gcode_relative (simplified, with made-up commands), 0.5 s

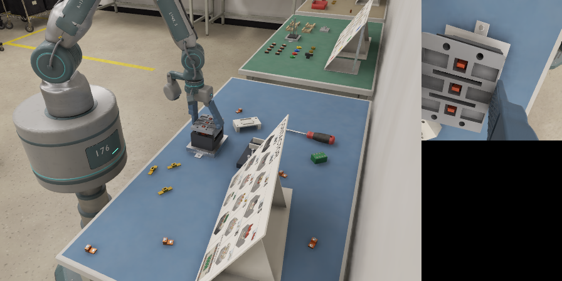R 381 247 87, 0 1 -100, -99 -13 0, 83. Base. Camera 993 -595 732, -45 69 -57, 84 54 -2

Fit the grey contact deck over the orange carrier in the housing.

G91 G1 X-0.1 Y0.6 Z-11.5 A0.0 B0.0 C0.0 S73.9
